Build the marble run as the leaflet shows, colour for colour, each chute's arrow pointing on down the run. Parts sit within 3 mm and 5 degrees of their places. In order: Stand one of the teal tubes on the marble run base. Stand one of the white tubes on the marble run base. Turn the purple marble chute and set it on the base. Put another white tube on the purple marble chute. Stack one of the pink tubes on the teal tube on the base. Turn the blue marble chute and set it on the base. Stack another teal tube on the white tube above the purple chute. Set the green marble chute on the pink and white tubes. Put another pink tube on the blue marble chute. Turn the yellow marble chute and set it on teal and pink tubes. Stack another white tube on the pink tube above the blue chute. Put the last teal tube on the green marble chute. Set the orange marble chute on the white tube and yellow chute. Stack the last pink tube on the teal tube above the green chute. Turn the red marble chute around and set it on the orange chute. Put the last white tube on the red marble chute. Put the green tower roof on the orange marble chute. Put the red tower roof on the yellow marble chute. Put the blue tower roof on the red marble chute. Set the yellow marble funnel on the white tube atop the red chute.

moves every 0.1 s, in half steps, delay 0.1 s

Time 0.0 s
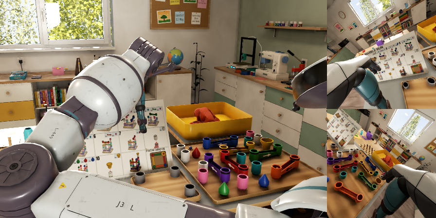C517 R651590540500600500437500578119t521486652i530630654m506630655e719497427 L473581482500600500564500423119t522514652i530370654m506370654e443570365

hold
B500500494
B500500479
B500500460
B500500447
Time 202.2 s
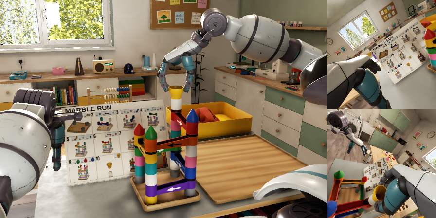C517 R513561515500600500404501527049t521524653i534592655m509593655e646543508 L418600468495598520524521405119t522514652i530370654m506370654e438586324

hold
R500502500t500509499i499496499m500495499
R500504500t500502500i500499500m500499500
Rt500499500i500501500m500501500
hold
Rt500499500i500501500m500501500
R501500502i500501500m500501500
R503482501t500496500i500505500m500504500
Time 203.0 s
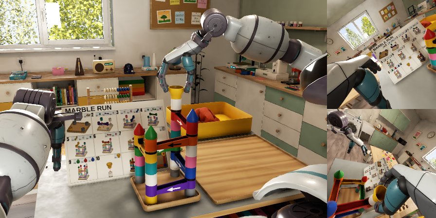C517 R513561515500600500404501527052t521521654i534594655m509595655e646543508 L418600468495598520524521405119t522514652i530370654m506370654e438586324

R509462500t500493500i500507500m500507500
R532444501t500495500m500505500
R561442505i500502500m500502500e541478492
R595450510e575486493
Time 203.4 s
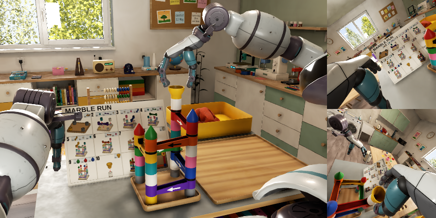C517 R515555515500600500404501527064t521516654i534600655m509601655e646541508 L418600468495598520524521405119t522514652i530370654m506370654e438586324

R618464511e596498494
R631480514499500498500e607516494
R633488513e610522491
R633492513e609520484
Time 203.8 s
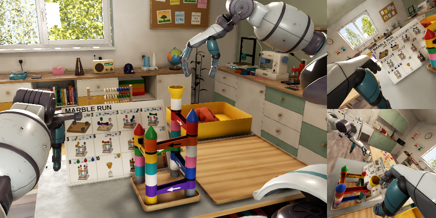C517 R537547517500600500404500527065t521516654i534600655m509601655e664541506 L418600468495598521524521405119t522514652i530370654m506370654e438586324

R630494512e609524480
R620498510e595528480
R602504510e580528481
R572512508e559518483
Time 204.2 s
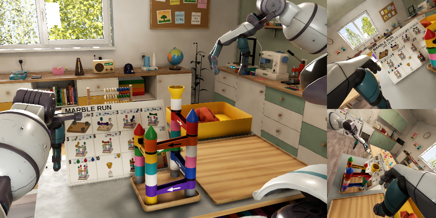C517 R562546519500600500404500527065t521516654i534600655m509601655e686546503 L418600468495598521524521405119t522514652i530370654m506370654e438586324

R543516505e537516490
R519514502e516510496
hold
hold
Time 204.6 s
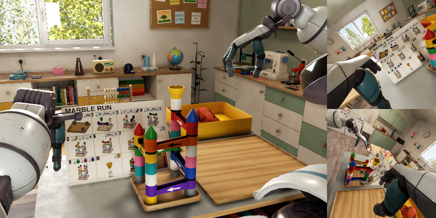C517 R573549520500600500404501527065t521516654i534600655m509601655e695550500 L418600468495598521524521405119t522514652i530370654m506370654e438586324

hold
hold
hold
hold
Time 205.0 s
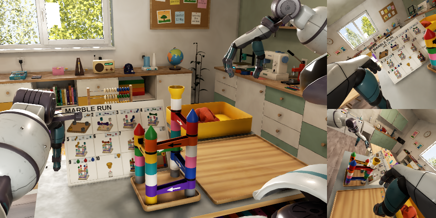C517 R573549520501600499404501527065t521516654i534600655m509601655e695550500 L418600468495598520524521405119t522514652i530370654m506370654e438586324

hold
hold
hold
hold
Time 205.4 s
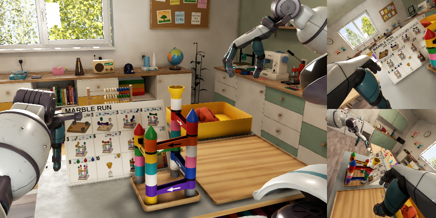C517 R573549520501600499404501527065t521516654i534600655m509601655e695550500 L418600468495598520524521405119t522514652i530370654m506370654e438586324

done
